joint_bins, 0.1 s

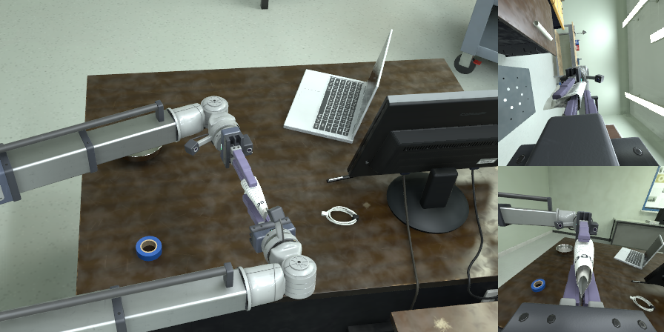R joints -8 189 189 80 -94 89, 771 166 283, -21 96 -17, 98 21 0, 4. L joints 19 142 167 90 -97 0, 771 168 323, 21 -98 0, 0 0 100, 12. Torso joints 550. Camera 591 -715 1260, 14 70 -70, 99 -15 5

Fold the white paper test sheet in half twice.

128 128 128 128 128 128 19 129 128 128 128 127 128 38 128
